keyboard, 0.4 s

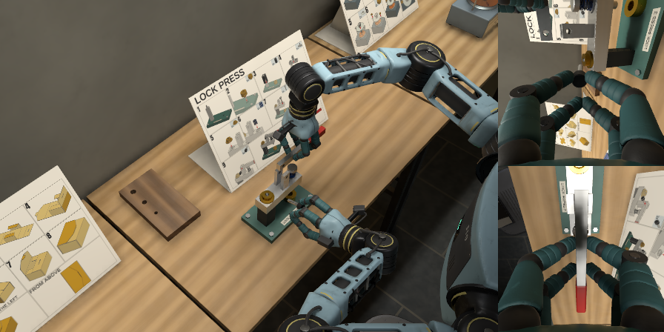R 121 950 825, 0 100 0, -73 0 69, 6, tips 19 -11 131, 19 12 131, -19 11 131, -19 -11 131. L 119 986 663, -69 30 66, 21 96 -21, 11, tips 19 11 130, 19 -15 130, -19 -3 130, -19 7 131. Base. Camera 1156, 0 78 63, 100 0 0

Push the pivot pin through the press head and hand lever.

R> x6 L> d9 f6 w33 i7 j7 x11
